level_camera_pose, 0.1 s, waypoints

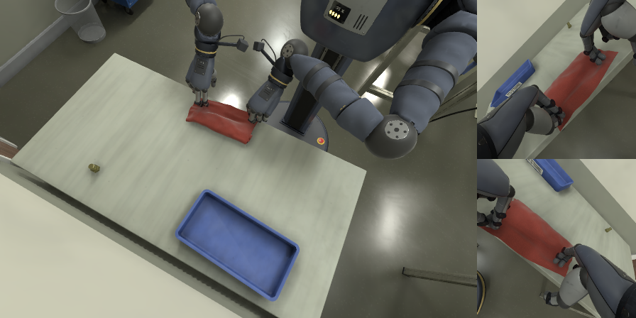R -69 636 478, 6 99 14, -37 15 -92, 58, tips 14 10 124, 24 83 125, 6 84 125, -10 40 66, -21 39 59. L 80 641 395, -5 100 -5, 65 7 76, 0, tips 15 -43 123, 24 -48 125, 5 -47 125, -10 -43 56, -22 -42 51. Camera 1536, 4 93 36, 100 -5 0
R483659369506599514463515408058t500500500i500500500m500500500r500500500l500500500 L520660349495600495565507576000t500500500i500500500m500500500r500500500l500500500

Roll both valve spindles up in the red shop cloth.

R484659373507598517463519409058 L520661348495600495564507576000t502488495i497507497m500505497l501501500
